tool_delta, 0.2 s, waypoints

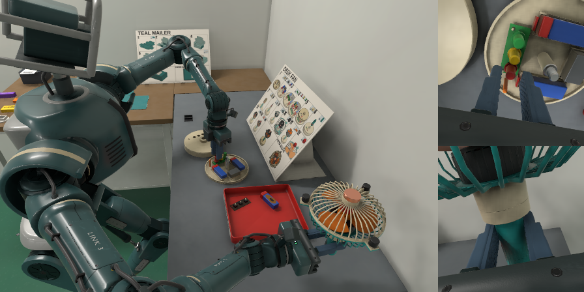R 274 546 390, 98 -1 22, 22 1 -98, 29. L -3 617 797, -1 100 0, 55 1 -84, 22. Base. Camera 673, 1 59 81, 100 -1 0

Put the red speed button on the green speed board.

R502499500501500500471 L501487474500500501520 B499500500
